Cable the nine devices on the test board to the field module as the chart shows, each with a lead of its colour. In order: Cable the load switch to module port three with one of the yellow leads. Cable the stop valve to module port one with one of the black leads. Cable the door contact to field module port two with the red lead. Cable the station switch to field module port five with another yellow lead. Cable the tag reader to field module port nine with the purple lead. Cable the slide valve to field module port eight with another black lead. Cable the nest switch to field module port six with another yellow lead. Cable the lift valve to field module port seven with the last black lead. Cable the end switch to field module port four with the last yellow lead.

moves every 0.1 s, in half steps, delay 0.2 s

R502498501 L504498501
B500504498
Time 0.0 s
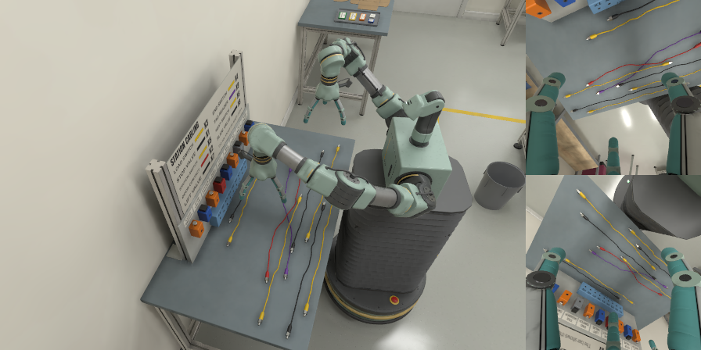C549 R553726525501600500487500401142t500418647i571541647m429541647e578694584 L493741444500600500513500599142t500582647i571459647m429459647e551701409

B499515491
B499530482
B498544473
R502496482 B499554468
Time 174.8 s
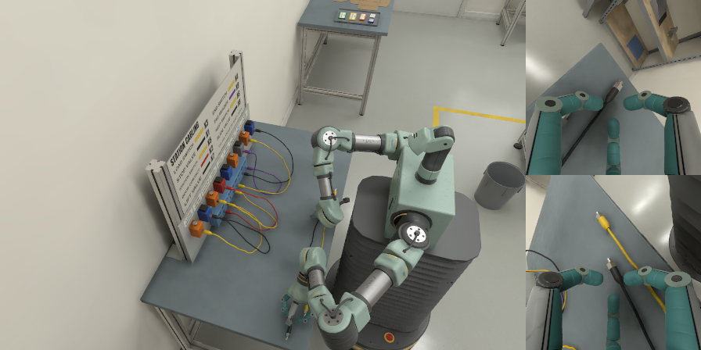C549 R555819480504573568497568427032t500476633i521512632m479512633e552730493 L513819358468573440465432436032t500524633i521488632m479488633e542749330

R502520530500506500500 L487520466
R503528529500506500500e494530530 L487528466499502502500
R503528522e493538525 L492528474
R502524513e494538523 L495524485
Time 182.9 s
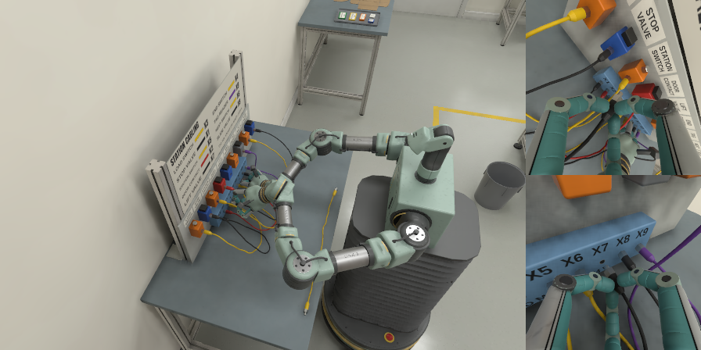C549 R471813515444551565583541539009t500493630i515506633m487505633e553761523 L466775455431567529439425527011t500510632i514493632m487494632e520742368

hold
hold
R497496501 L504496501
R493494502
hold
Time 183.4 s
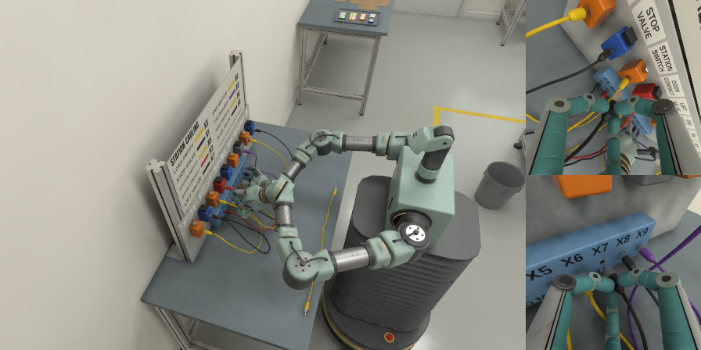C549 R471813515444551565583541539009t500493630i515506633m487505633e553761523 L466775455431567529439425527011t500510632i514493632m487493632e520742368

R495496502 Li488503492
R497496503
R497496503
R495496502
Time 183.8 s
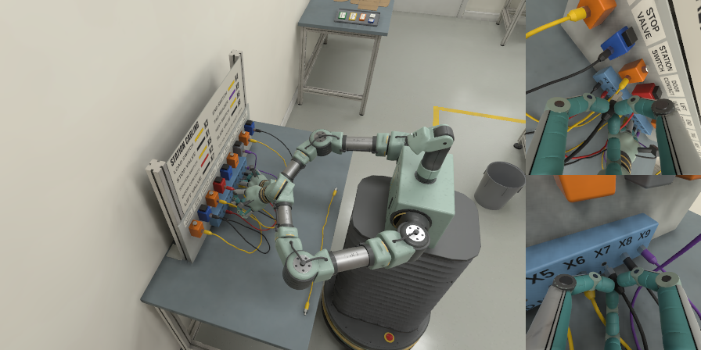C549 R470813515444551566583541539009t500493630i515506633m487505633e553761522 L466775455431567529439425527011t500510633i514493632m487493632e520742368

R492496504
R492496504i488496493m511496493
R494496504
hold
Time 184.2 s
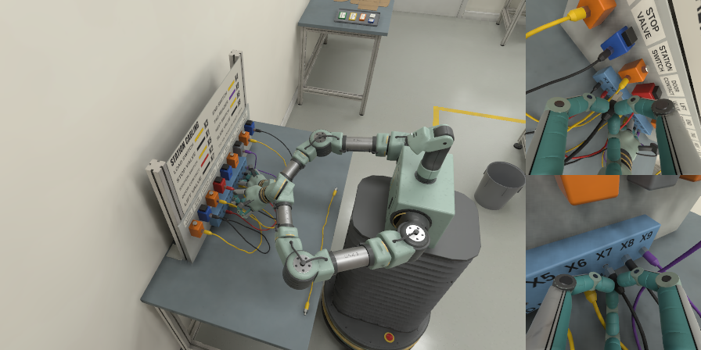C549 R469813516444551566583541539009t500493629i515506633m487506633e553761521 L466775455431567529439425527011t500510633i514493632m487494632e520742368

hold
Rt500502499
hold
Lt500499499
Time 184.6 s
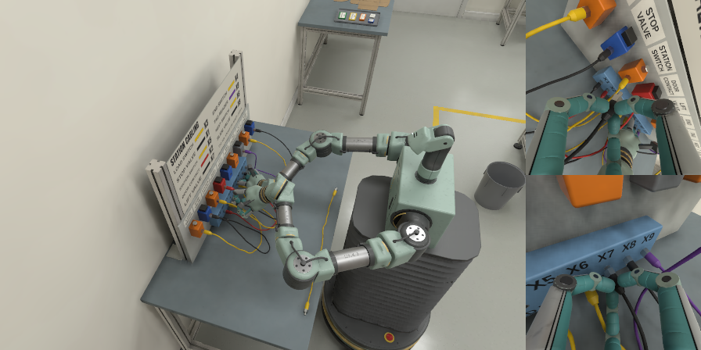C549 R468813516444551565583541539009t500493629i514507633m487506633e553762521 L466775455431567529439425527011t500510633i514493632m487494632e520742368

hold
R499496502501496504500t500506496i483492488m516492488
R499496502501488509500t500510493i478489482m522489482
R499496502502480513500t500510493i478488481m522489481
R497496501503474516500i478488481m523489480
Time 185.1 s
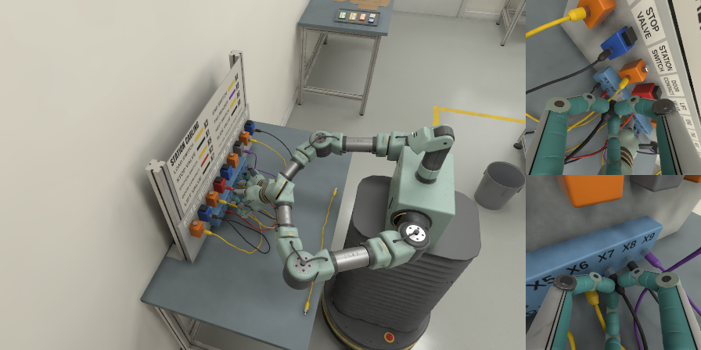C549 R468813516444551565582541539008t500494629i514507633m487506633e553762521 L466775455431567529439425527011t500510632i514493632m487494632e520742368

R499494502502474518500t500505497i480489483m521490482
R501494498503476516500t500496502i489493491m512495490
R505494498503476516500t500485506i500499497m500502496
R507496498503474516500t500482507i504502499m496505498
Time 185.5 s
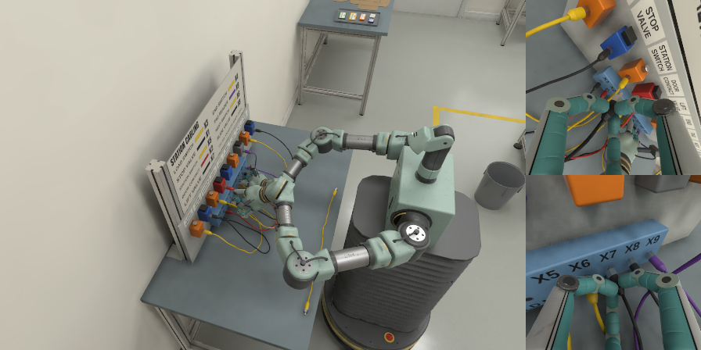C549 R467813516433546559574546548006t500498625i514508633m486506634e555762527 L467775455431567529439425527011t500510632i514493632m487494632e520742368

R509500503501478515500t500485505i505504500m495506499
R511506510500484511500t500493502m495506500
R510508514t500498501i502501501m496504501
R507510517501496503500m499501500
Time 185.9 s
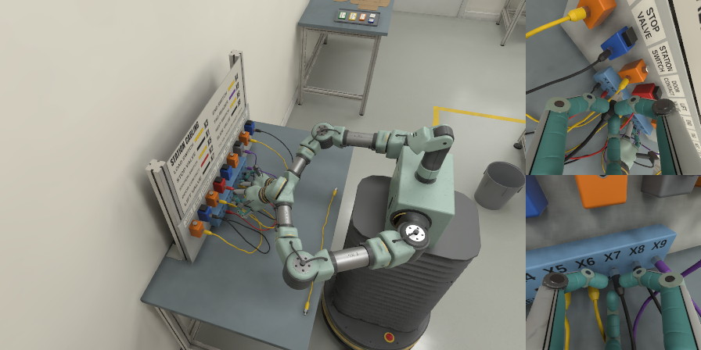C549 R468812515421538549562552559024t500480632i517510632m483510632e558762535 L466775455431567529439425527011t500510632i514493632m487494632e520742368

R504508514t500507500i496498500m503498501
R500504511t500506500
Rt500505500i495497500m504497501
R499498504t500498500i496497500m504497500
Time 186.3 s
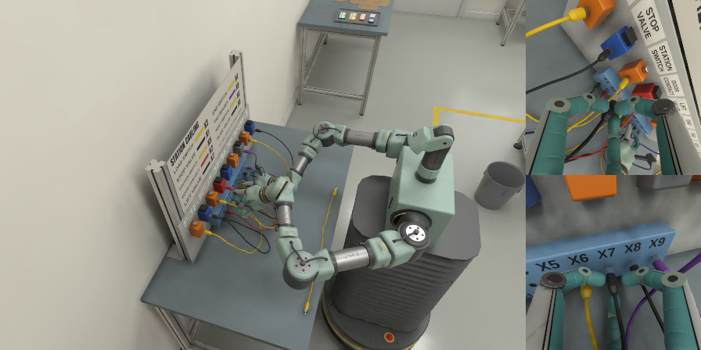C549 R468814517420537547559553561025t500480633i518510633m481512632e559763537 L466775455431567529439425527011t500510632i514493632m487494632e520742368

R499500504i496497500m505497500
Ri495497500m505497500
R502500501i495498500m505497500
R502500501t500504498i496498497m504497496
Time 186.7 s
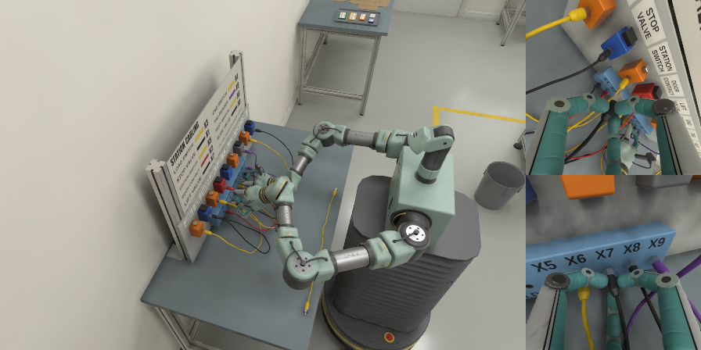C549 R468814518420536547559553561016t500482633i513507633m486508633e559763537 L466775455431567529439425527011t500510632i514493632m487494632e520742368

Rt500510494i488494490m512493490
R499500502t500515490i482491483m518490483
R499500504t500517489i480489482m520489482
R498500506
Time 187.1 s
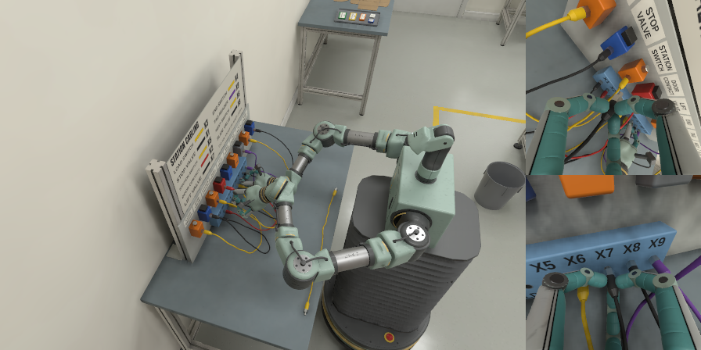C549 R467814518419536547559553561013t500482632i511505632m488506633e559763537 L466775455431567529439425527011t500510632i514493632m487494632e520742368

R495500507
R490502509t500517489
R486502510
R483502513
